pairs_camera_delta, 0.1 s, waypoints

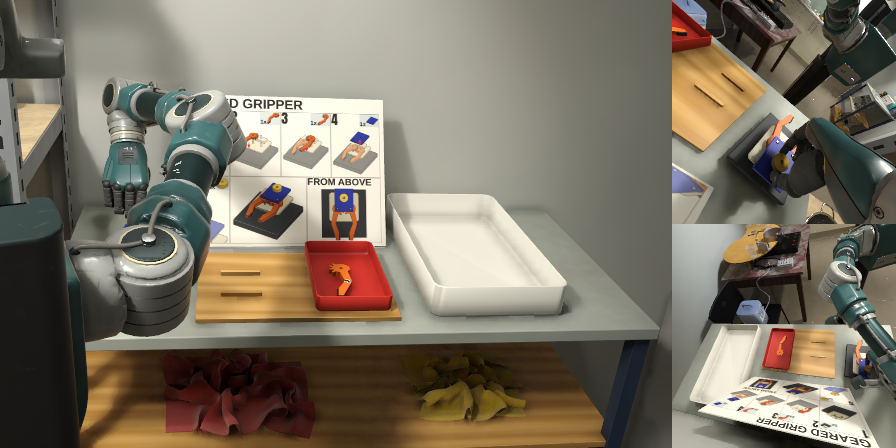R -354 -5 1356, -7 91 41, 20 41 -89, 14, tips 15 26 124, 15 66 125, 6 43 74, -10 40 66, -21 39 60. Base. Camera 656, 7 -91 -41

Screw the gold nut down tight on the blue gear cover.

position x=+0 y=+0 z=+0 rotation rx=+0.2 ry=+0.6 rz=-0.1 grip=-14 thumb thumb_x=+1 thumb_y=+11 thumb_z=-3 index index_x=+1 index_y=-12 index_z=-3 middle middle_x=+0 middle_y=+0 middle_z=-2 ring ring_x=+0 ring_y=+0 ring_z=-2 little little_x=+0 little_y=+0 little_z=-2 | base forward=+0 left=+0 turn_left=+0.1
